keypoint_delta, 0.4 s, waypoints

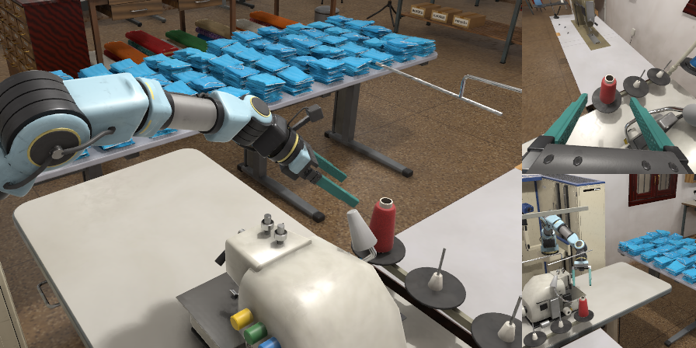R 172 522 829, 78 62 8, 11 0 -99, 80. Camera 766, 1 51 86, 100 -2 0

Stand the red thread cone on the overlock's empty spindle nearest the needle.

done
